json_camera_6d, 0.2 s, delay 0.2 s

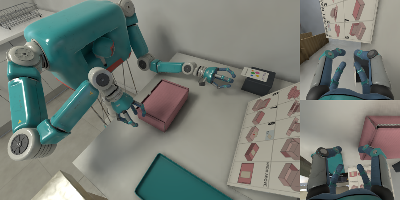R -60 74 582, 48 68 55, 87 -45 -20, 57, tips 0 -35 123, 35 0 123, 0 35 123, -35 0 123. L 391 -93 689, 80 39 -44, -34 92 21, 34, tips 0 24 123, 23 0 123, 0 -23 123, -24 0 123. Base. Camera 605, -11 -64 -76
{"right": {"position": [-0.060, 0.074, 0.582], "rotation": [-0.112, -0.572, 0.813, 0.869, -0.453, -0.200], "gripper": 0.057, "thumb": [0.000, -0.035, 0.123], "index": [0.035, 0.000, 0.123], "middle": [0.000, 0.035, 0.123], "ring": [-0.035, 0.000, 0.123]}, "left": {"position": [0.391, -0.093, 0.689], "rotation": [-0.489, 0.016, -0.872, -0.336, 0.919, 0.205], "gripper": 0.034, "thumb": [0.000, 0.024, 0.123], "index": [0.023, 0.000, 0.123], "middle": [0.000, -0.023, 0.123], "ring": [-0.024, 0.000, 0.123]}, "base": [0.000, 0.000, 0.000]}

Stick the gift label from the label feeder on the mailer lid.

{"right": {"position": [-0.059, 0.074, 0.582], "rotation": [-0.112, -0.572, 0.813, 0.869, -0.453, -0.199], "gripper": 0.057, "thumb": [0.000, -0.036, 0.123], "index": [0.035, 0.000, 0.123], "middle": [0.000, 0.035, 0.123], "ring": [-0.035, 0.000, 0.123]}, "left": {"position": [0.421, -0.123, 0.723], "rotation": [-0.489, 0.017, -0.872, -0.336, 0.919, 0.206], "gripper": 0.034, "thumb": [0.000, 0.024, 0.123], "index": [0.024, 0.000, 0.123], "middle": [0.000, -0.023, 0.123], "ring": [-0.024, 0.000, 0.123]}, "base": [0.000, 0.000, 0.000]}
